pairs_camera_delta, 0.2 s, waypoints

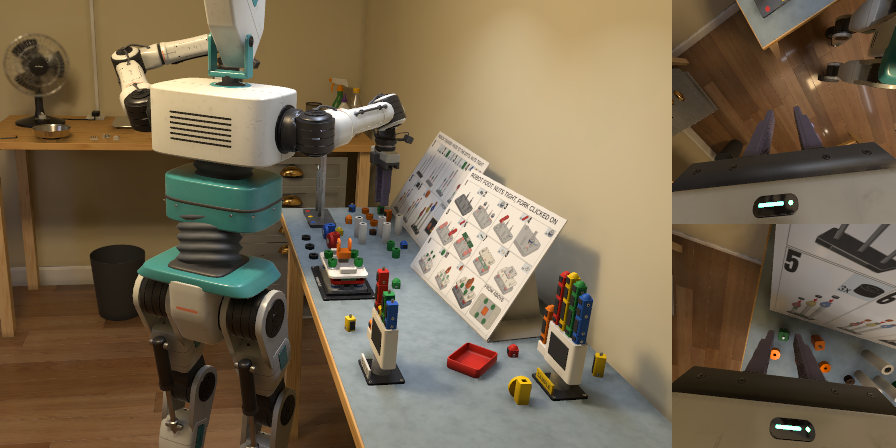R 147 -76 2288, -5 95 32, 33 31 -89, 36. L -331 -305 2201, -5 95 32, -18 31 -93, 36. Base. Camera 1553, 5 -95 -32

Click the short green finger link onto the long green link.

R: position x=-2 y=+13 z=+4 rotation rx=+0.0 ry=+0.4 rz=+0.1 | L: position x=+0 y=+0 z=+0 | base forward=+0 left=+0 turn_left=+0.0
